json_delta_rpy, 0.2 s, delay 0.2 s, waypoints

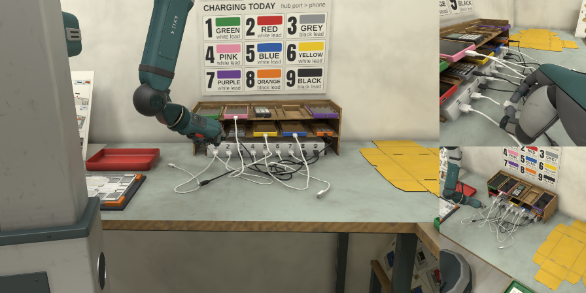R 283 -372 899, 63 -15 -76, -24 -97 0, 2, tips 18 35 106, 18 57 108, 6 45 62. Base. Camera -666 -262 1178, 95 -14 -29, -15 -99 -3

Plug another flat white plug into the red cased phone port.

{"arm": {"position": {"x": 3.2, "y": -0.1, "z": -1.2}, "rotation": {"roll": -0.2, "pitch": 0.2, "yaw": 0.4}, "grip": 0.00, "thumb": {"thumb_x": 0.8, "thumb_y": 9.1, "thumb_z": -4.4}, "index": {"index_x": 1.9, "index_y": -9.0, "index_z": -5.4}, "middle": {"middle_x": 0.0, "middle_y": -0.7, "middle_z": 0.9}}, "base": {"forward": 72.9, "left": 0.0, "turn_left": 0.0}}
